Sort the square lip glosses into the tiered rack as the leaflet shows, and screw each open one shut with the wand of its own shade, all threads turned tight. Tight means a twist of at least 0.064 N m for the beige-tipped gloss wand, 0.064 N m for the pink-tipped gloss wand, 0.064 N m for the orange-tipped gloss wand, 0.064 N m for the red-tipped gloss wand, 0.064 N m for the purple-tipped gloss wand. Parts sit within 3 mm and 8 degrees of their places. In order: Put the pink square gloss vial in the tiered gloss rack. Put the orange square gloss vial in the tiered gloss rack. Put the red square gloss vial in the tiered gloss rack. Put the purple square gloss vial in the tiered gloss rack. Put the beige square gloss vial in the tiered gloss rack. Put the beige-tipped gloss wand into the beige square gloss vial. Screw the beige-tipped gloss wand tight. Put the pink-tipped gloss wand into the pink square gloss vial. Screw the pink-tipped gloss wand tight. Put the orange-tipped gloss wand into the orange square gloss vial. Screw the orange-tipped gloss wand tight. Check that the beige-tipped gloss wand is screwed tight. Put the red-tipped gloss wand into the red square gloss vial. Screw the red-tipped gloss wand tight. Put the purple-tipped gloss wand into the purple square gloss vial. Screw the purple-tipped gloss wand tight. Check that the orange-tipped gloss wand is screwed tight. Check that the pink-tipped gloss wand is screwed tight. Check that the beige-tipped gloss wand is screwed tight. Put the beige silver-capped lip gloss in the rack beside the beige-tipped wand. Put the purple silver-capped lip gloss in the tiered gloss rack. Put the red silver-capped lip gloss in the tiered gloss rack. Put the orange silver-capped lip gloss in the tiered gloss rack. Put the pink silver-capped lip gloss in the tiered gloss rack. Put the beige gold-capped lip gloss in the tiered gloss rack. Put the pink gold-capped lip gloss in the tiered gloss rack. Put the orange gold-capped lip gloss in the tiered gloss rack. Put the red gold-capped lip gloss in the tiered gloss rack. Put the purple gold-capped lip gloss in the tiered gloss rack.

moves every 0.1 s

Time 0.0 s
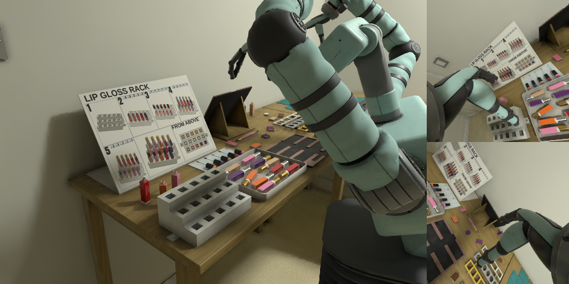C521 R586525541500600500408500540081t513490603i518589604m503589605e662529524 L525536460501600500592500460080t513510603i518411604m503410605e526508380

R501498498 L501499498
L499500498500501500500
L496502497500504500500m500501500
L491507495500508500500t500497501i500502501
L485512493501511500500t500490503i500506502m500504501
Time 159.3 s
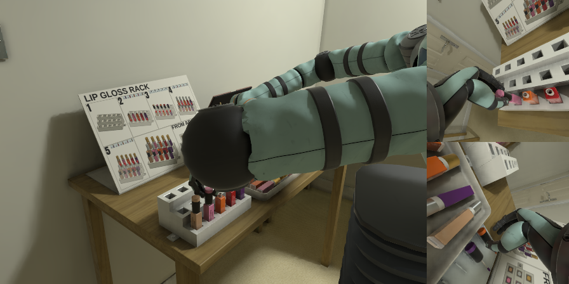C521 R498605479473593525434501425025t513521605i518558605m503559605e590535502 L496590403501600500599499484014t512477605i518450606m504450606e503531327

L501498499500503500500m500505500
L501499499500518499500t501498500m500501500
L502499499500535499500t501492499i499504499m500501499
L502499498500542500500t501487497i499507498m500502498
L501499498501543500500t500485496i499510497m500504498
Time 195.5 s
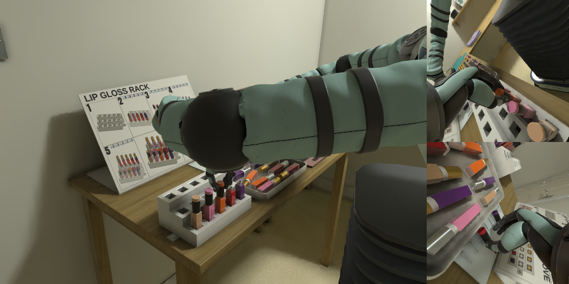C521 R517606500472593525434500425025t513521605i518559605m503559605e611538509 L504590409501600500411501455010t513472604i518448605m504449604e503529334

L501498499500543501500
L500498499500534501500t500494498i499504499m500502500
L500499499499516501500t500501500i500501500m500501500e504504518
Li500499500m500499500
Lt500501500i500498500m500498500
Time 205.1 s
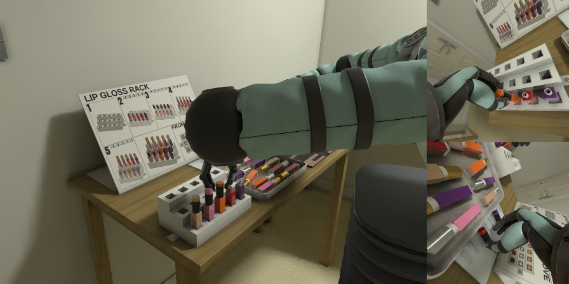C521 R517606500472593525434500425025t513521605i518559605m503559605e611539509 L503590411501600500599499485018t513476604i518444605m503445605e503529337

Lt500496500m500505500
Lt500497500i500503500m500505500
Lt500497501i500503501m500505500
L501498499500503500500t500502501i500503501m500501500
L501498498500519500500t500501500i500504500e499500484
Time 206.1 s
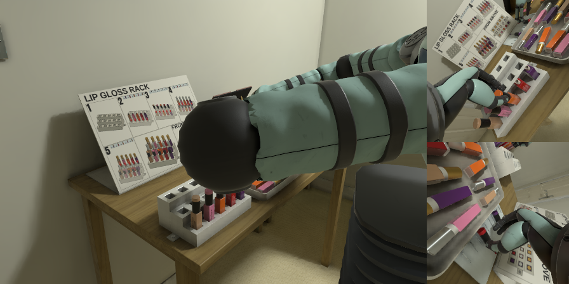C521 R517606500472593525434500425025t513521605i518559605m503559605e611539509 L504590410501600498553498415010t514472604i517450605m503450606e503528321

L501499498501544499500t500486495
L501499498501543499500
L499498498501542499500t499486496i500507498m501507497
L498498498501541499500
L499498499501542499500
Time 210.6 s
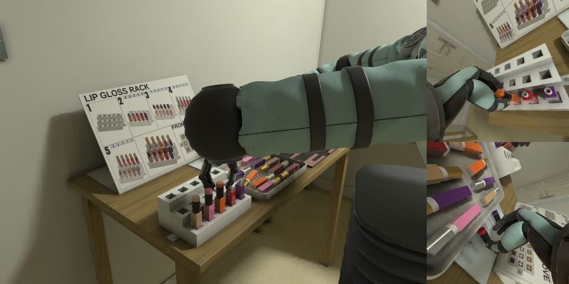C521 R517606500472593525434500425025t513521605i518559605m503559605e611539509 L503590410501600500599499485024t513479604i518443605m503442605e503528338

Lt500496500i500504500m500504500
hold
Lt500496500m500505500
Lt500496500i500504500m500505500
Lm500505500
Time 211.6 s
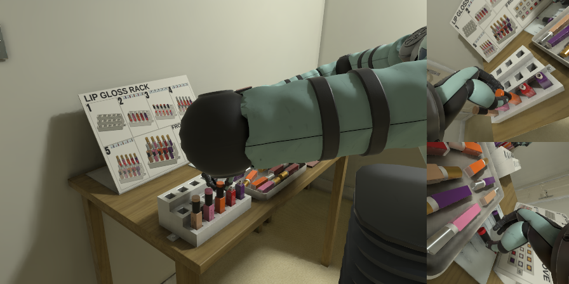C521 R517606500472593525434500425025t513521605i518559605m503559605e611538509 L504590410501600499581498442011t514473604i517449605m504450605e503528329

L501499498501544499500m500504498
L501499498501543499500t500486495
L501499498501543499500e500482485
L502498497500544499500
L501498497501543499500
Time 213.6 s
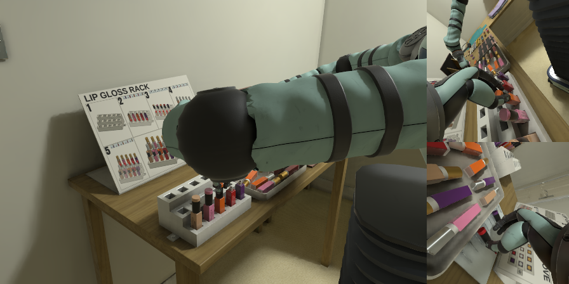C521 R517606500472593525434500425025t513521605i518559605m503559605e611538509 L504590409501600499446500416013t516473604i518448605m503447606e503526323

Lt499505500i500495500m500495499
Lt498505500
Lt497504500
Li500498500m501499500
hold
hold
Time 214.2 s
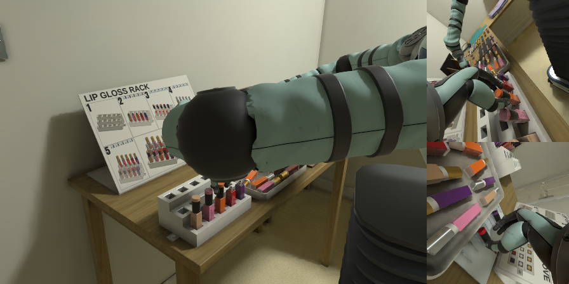C521 R517606500472593525434500425025t513521605i518559605m503559605e611538509 L504590409501600499446500416023t513479604i518442605m504442605e503526323

hold
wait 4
L500499499499478501500
L500500499499457501500
L502498499500456501500i500500501
L503497500501461500500e500489497
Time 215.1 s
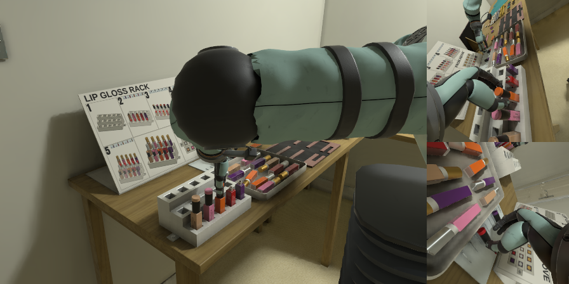C521 R517605500472593525434500425025t513521605i518559605m503559605e611538509 L504590409500600498499498400024t513479604i518442605m504442605e502517320

L503498500501460500500e501515494
L501499500500455500500
L499498501501451501500
L499498501500450502500
L501498501500450501500
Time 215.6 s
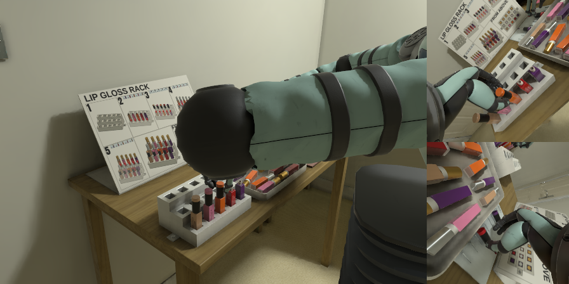C521 R517606500472593525434500425025t513521605i518559605m503559605e611539509 L503590410502600499577498436024t513479604i518442606m504442605e503525323

L501498500500449501500
L500499500499459502500
L501499500499480501500
hold
hold
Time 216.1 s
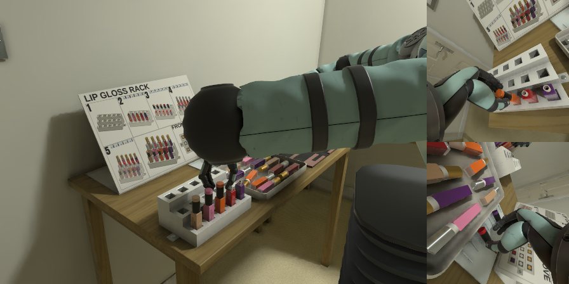C521 R517606500472593525434500425025t513521605i518559605m503559605e611539509 L503590410501600500598499479024t513479604i518442606m504442605e503528336

Lt499496501i500507500m500504501
hold
Lt500496500i500507499m500505500
Lt500494500i500507500m500506500
Lt500499500i500502500m500506500
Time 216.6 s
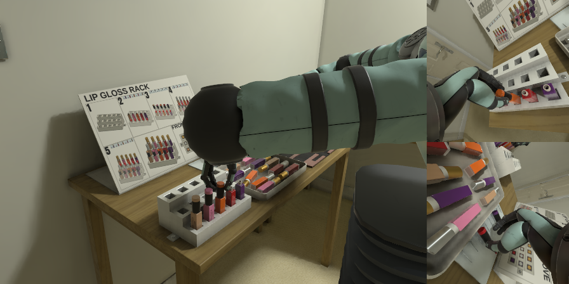C521 R517606500472593525434500425025t513521605i518559605m503559605e611539509 L503590410501600500598499478014t512475605i518449607m504449606e503528336

Lm500505500
L501499498500508500500e499498494
L501499498500525500500t501488497i499509498m500502499
L501499498500537500500t502480493i499514495m500504497
L501499497500541500500t502474490i499519492m500506496
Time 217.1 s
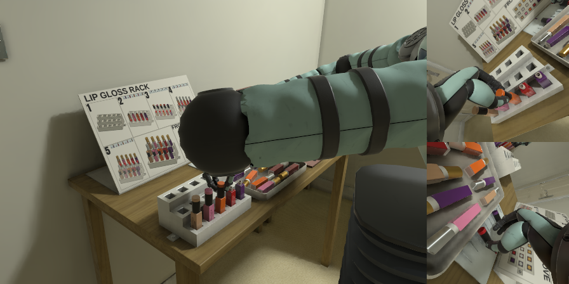C521 R517606500472593525434500425025t513521605i518559605m503559605e611539509 L504590410501600499581498441010t515473605i518450606m504452605e503528328

L501499497501542500500t501476491e501492472
L501498498501542499500t498478491m500505498
L501498498500542499500t497480492m501506497
L502499498501542499500m501508497
L501498498501541498500
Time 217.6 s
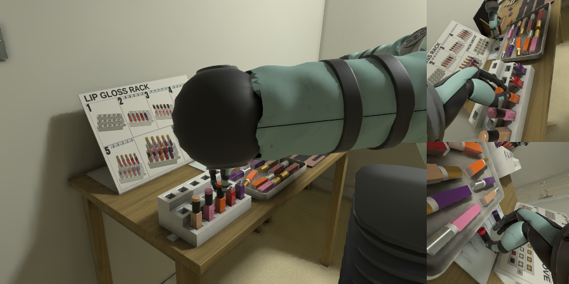C521 R516606500472593525434500425025t513521605i518559605m503559605e611539509 L504591410501600498514498401003t520468603i524452606m502452605e503520318

L501498498501540499500t496482492i493515493m502506497
L501498499501540500500
L502498499501542499500
L503497498501536499500t492487494i494519492m501503498
L502497499501519499500
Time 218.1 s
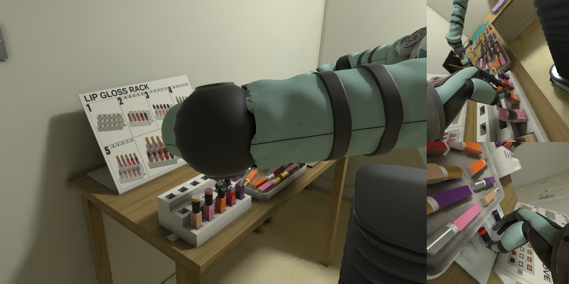C521 R517606500472593525434500425025t513521605i518559605m503559605e611539509 L504590410501600500448500415000t525463601i519447607m503458602e503525322

hold
hold
L501499498t490493498i499519494m501498501
Lt491496499i500516495m500497501
Lt490503501i500510497m501493502
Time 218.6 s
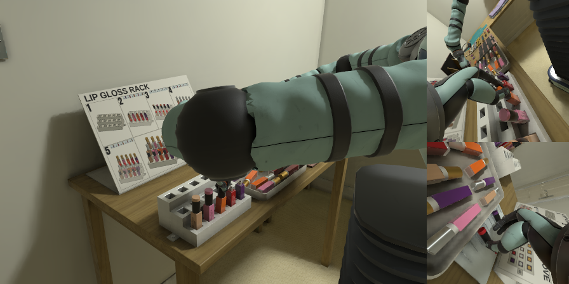C521 R517606500472593525434500425025t513521605i518559605m503559605e611539509 L504590410501600500447500415000t526464602i519447607m503458602e503526322

Lt489511502i499500498m500488502
Lt489515503i499496499m500486503
Lt489514502i499498498m500486503
Lt495508501i498501498m500487503
Lt498503500i499500499m501494501
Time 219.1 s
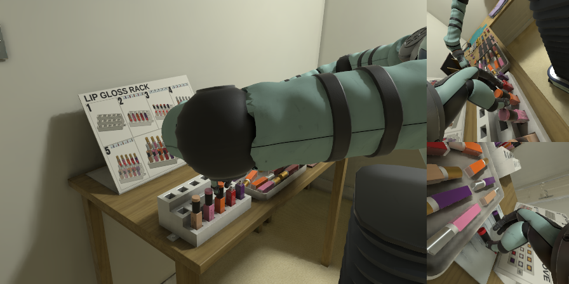C521 R517606500472593525434500425025t513521605i518559605m503559605e611539509 L504590409501600499447500415025t513479604i518443605m503441606e503525322

Lm501499500
Lm500502500
hold
hold
hold
L501496499
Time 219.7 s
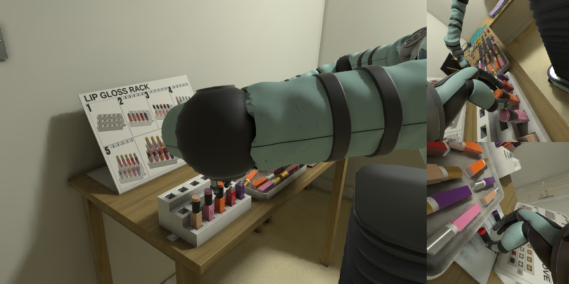C521 R517606500472593525434500425025t513521605i518559605m503559605e611539509 L504590409501600499447500415024t513479604i518443605m503442606e503525322

L500493499
L500488499
L501485499
L500485498500497500500
L499487497500492500500
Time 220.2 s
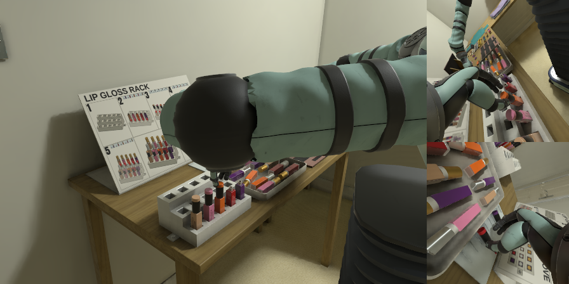C521 R517606500472593525434500425025t513521605i518559605m503559605e611539509 L504585409501600499448500414024t513479604i518443605m503442606e502522321

L498491496500487500500
L498493495500484500500
L497494494500482500500
L497496495500482500500e501484494
L497497495500482500500
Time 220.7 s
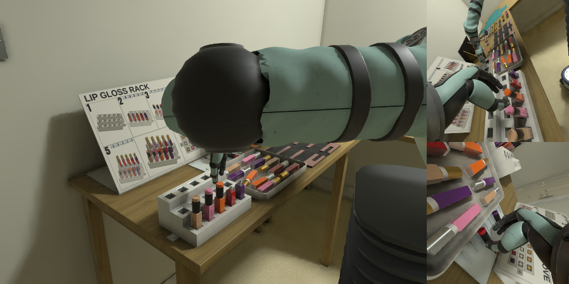C521 R517606500472593525434500425025t513521605i518559605m503559605e611539509 L502582407501600499477500403024t513479604i518443605m503442606e503514316

L497498495500482501500
L497498495500483501500
L497498495500482500500
L497499495500482500500
L496499495500482500500
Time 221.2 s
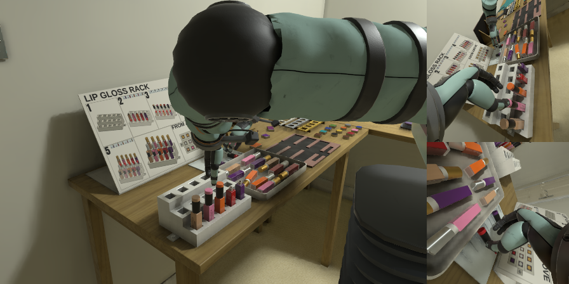C521 R517606500472593525434500425025t513521605i518559605m503559605e611539509 L499581405501600499511499401024t513479604i518443605m503442606e504508314

L496498495500482500500
L497498495500482500500
L497499496500482500500
L496499495500482500500
L497499495500482501500
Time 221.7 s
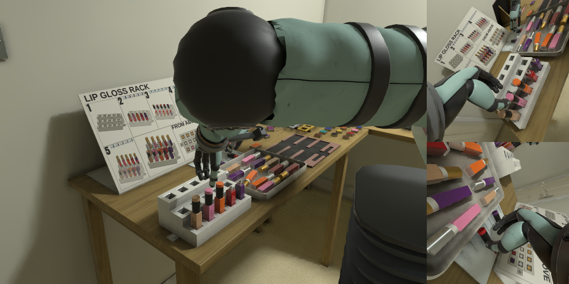C521 R517606500472593525434500425025t513521605i518559605m503559605e611539509 L497581403501600500545499410024t513479604i518443605m503442606e504509312

L497499495500482501500
L497498496500482500500
L497498496500482500500
L496499495500482500500
L496499494500482500500
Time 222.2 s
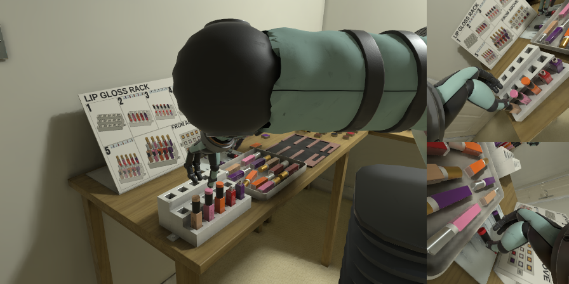C521 R517606500472593525434500425025t513521605i518559605m503559605e611539509 L494581400501600500573499431024t513479604i518443605m503442606e504511314

L497498495500482501500
L497498495500482501500
L496499495500482500500
L496499495499482500500
L497499495499482500500
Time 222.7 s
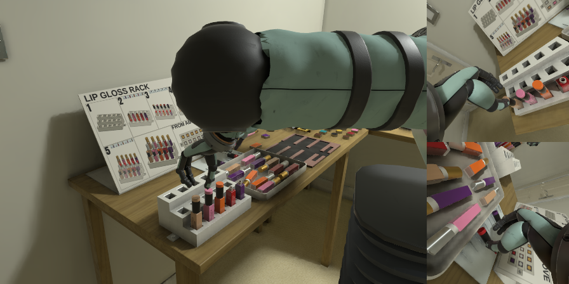C521 R517606500472593525434500425025t513521605i518559605m503559605e611539509 L492581398501600500592499461024t513479604i518443605m503442606e503512318

L497500495500482501500
L497501496500483501500e499497515
L498501497500484500500
L499500497500488500500
L500500497500493500500
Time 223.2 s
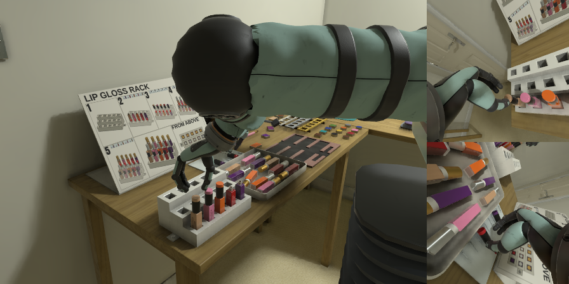C521 R517606500472593525434500425025t513521605i518559605m503559605e611538509 L490582396500600500600500490024t513479604i518443605m503442606e502510325

L500500498
L500499499500499500500
hold
hold
L501501499
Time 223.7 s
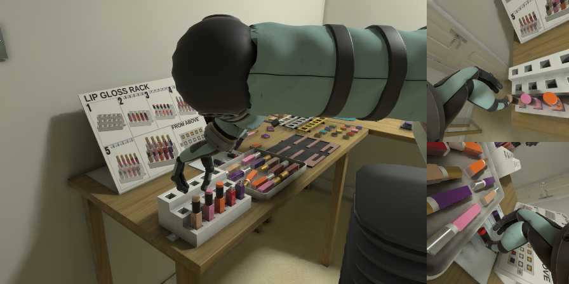C521 R517606500472593525434500425025t513521605i518559605m503559605e611538509 L489583396500600500600500493024t513479604i518443605m503442606e502510325

L501503499
L501507499
L501510498
L501511498
L501511499500499500500
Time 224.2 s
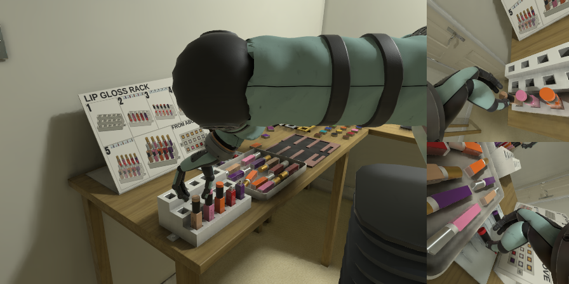C521 R517606500472593525434500425025t513521605i518559605m503559605e611538509 L490588396501600500600499493024t513479604i518443605m503442606e502514326

L501508499
L501504499
L501501499
hold
Lt500498500i500501500m500504499
Lt500496500i500503500m500506499
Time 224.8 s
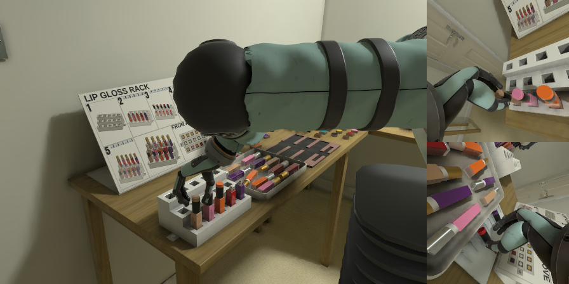C521 R517606500472593525434500425025t513521605i518559605m503559605e611538509 L490590396500600500600500494023t513479604i518443605m503443606e502516327

Li500503501m500506500
Lt500496500i500503500m500505500
Lt500496500i500504500m500505500
Li500505500m500505500
L501499499500503500500t500501500m501500500
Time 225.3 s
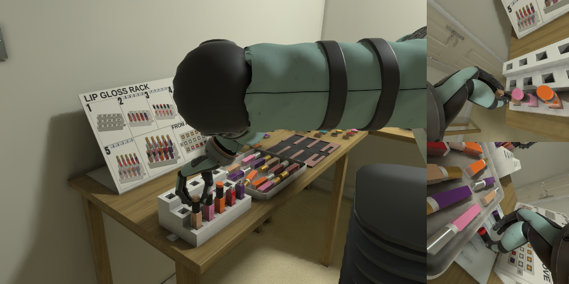C521 R517606500472593525434500425025t513521605i518559605m503559605e611538509 L490590396500600500600500494013t513475605i518448605m503450606e502516327

L501499499500517500500i500505500
L501499498500531500500t500495499i500502499m500503499
L501499498500537500500t500486496i500506498m500506498
L502499498500539500500t501478493i499510496m500509497e504495473
L501499498501539499500t501478492i499512495m501510496
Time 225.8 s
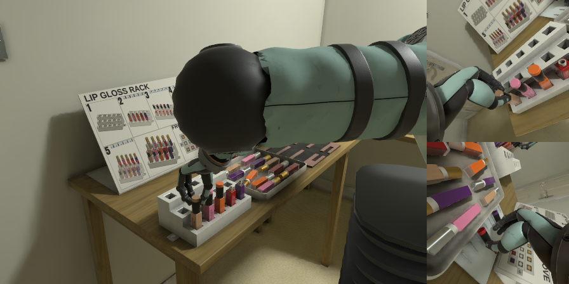C521 R517606500472593525434500425025t513521605i518559605m503559605e611539509 L490590396500600499582499443009t516473604i518451605m503451606e503515315

L501499498501539499500
L502499498500539499500t496481493i500513495e503483493
L502499498500538499500t493482493
R501498499 L502499498501533499500t491483493i499512495
L500498498501527500500t495484493m500508496e499486511
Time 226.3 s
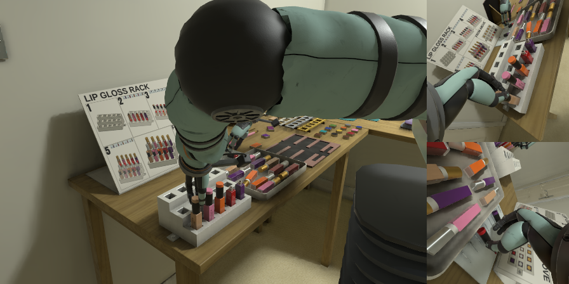C521 R517606500472593525434500425025t513521605i518559605m503559605e611538509 L491591395501600498525498403000t519466602i518457603m504452606e505505312

L498498499501523500500t497486494i499508497m500509496e499509499
L499498499501515500500
L500498498501506500500
Lt496487494m501509496
L500498498i499510495
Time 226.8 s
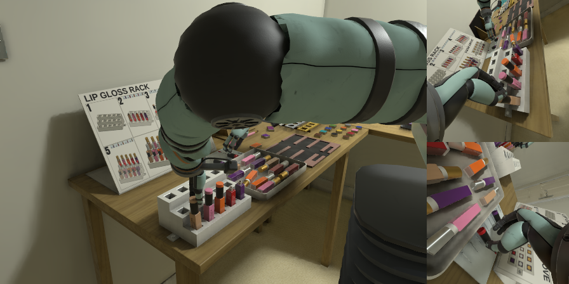C521 R517606500472593525434500425025t513521605i518559605m503559605e611539509 L491591396500600499503499400000t519463602i518456604m503453605e504508311

hold
Lt496493497i500505498m500505498
Lt494504501i501495501m500496499
L500498498500500500500t493513503i501488502m500491500
Lt493515502i500488501m500491499
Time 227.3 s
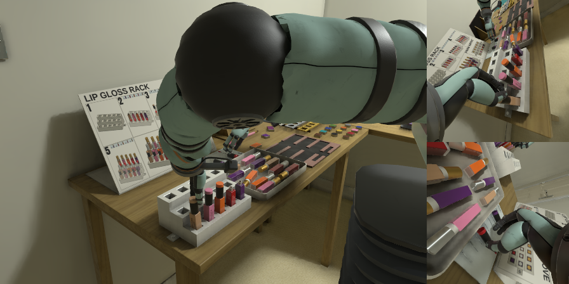C521 R517605500472593525434500425025t513521605i518559605m503559605e611539509 L491590396500600499502499400007t518468603i518449605m504448605e504508311

Lt493517502m500492500
Lt496509501m500496500
Lt499503500
Lt500499500
hold
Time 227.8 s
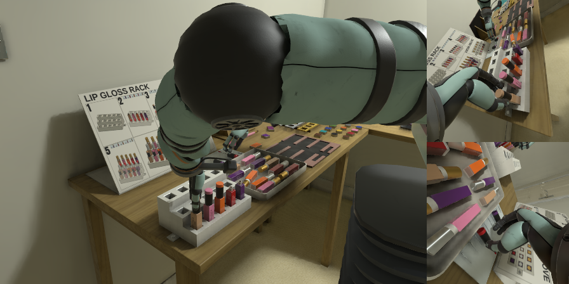C521 R517606500472593525434500425025t513521605i518559605m503559605e611539509 L491590395500600499503499400023t512479604i517443605m503443605e504508311

L501499499
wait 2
L501496499
L501493499
L501490499
L501487499
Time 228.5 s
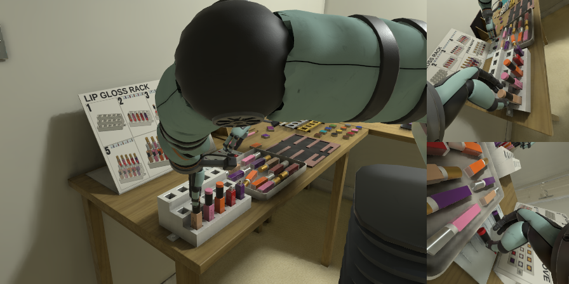C521 R517606500472593525434500425025t513521605i518559605m503559605e611539509 L491588395500600499503499400023t512478604i517443605m503443605e505507310

L502485500500498500500
L502485501500495500500
L502487501500490500500
L503490502500486500500
L503493502500484500500
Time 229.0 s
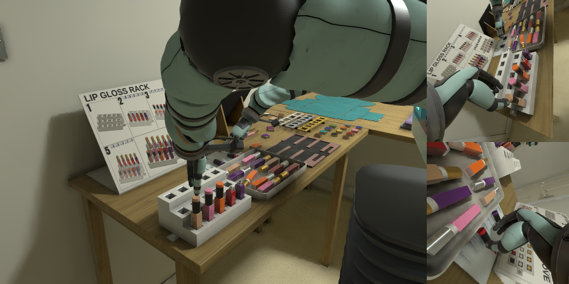C521 R517606500472593525434500425025t513521605i518559605m503559605e611539509 L491582396500600499517499401023t512478604i517443605m503443605e506499311

L503496502500484500500
R501500499 L503497502500484500500e499501503
R501501499 L503498501500483500500
R501504499 L502498501500483500500
R501506498 L502497502500484500500
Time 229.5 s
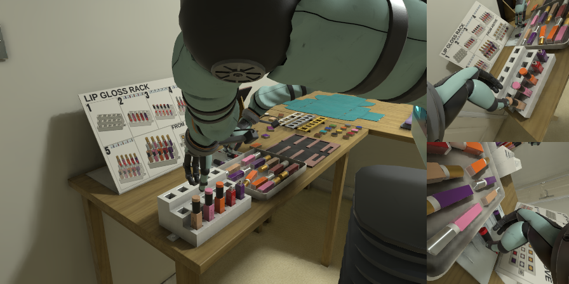C521 R517607500472593525434500425025t513521605i518559605m503559605e611540509 L492581397501600499547499412023t512478604i517443605m503443605e506499312

R501508498 L503498502500484500500
R501508499 L502497502501486500500
R501505499500500501500 L502498501500490500500
R501502499 L502499500500494500500
L501499499500497500500
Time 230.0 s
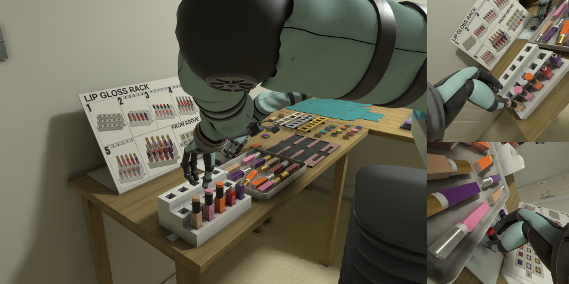C521 R517611500471593525434500425025t513521605i518559605m503559605e611542508 L492580399501600500565499424023t512478604i517443605m503443605e505501314

hold
Ri500499500
Rt500503500i500497500m500498500
Rt500505500i500494500m500495500
Rt500505500
Rt500505500i500494500m500495500
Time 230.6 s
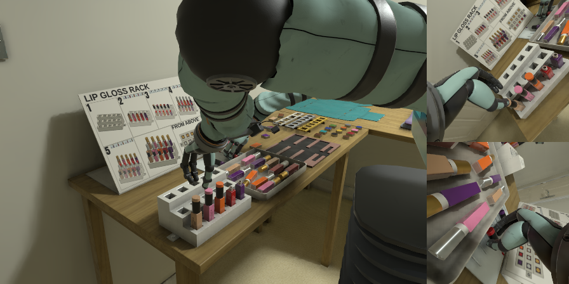C521 R517611500471593525434500425017t513525605i517554606m503555605e611542508 L492580398501600499566499425023t512478604i517443605m503443605e505501314

Rt500505500i500494500m500495500
Rt499500500i500498500m500495500
Rt500504499i500496499m500500499
Rt500509497i500494498m501500499 L501498500
Rt501513496i500492497m501499499
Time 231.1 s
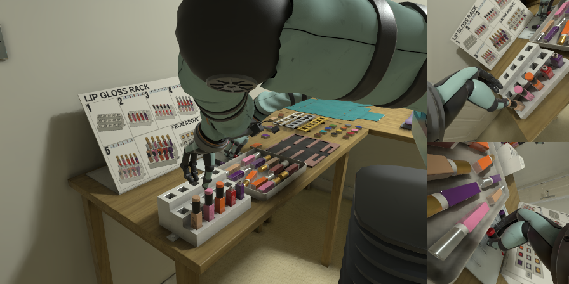C521 R517611500471593525434500425014t513526605i517552606m503553605e611542508 L492580398501600499566499425023t512478604i517443605m503443605e505501314

Rm500497499
Ri500491497m500496499
hold
hold
R501496499
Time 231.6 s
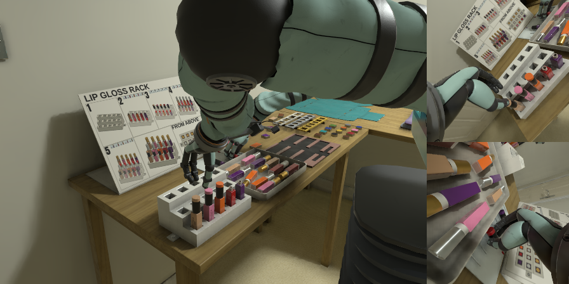C521 R517611500471593525434500425013t513527604i518552606m503552605e611542508 L492580398501600499566499425023t512478604i517443605m503443605e505501314

R501493499
R500487499t501508498i499494498m500497499
R500481498500501500500
R501476496497502499500
R502473494494503497500
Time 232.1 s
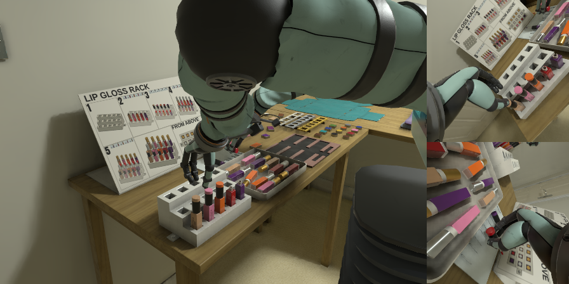C521 R517604499473593524433499426013t513526605i518552606m503552605e612538509 L492580398501600499566499425023t512478604i517443605m503443605e505501314

R501471491490505496500e497484502
R501471489487506494500
R502470487486507494500
R503471485485507494500t502510497i500493498
R501475482485507494500t502511497i500492498m500497499
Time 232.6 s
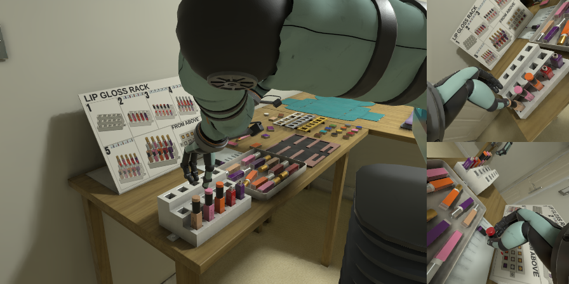C521 R518588492484599503424490436013t513526605i518552606m503552605e612529511 L492580398501600499566499425023t512478604i517443605m503443605e505501314

R499481477485507494500t502512496
R499487472485507494500
R499490469485507494500m500496498
R498491469486507494500t501511497i499491497
R498492469486507494500
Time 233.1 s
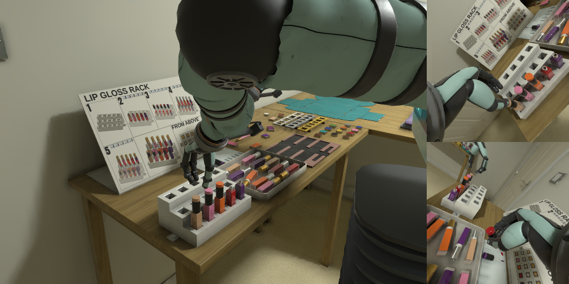C521 R517581477494597477414483451012t514527604i518552606m503552605e609528511 L492580398501600499566499425023t512478604i517443605m503443605e505501314

R499493468485507494500e491500498
R499493468485507494500
R499492468486507494500
R500492468486507494500
R500492468485507494500
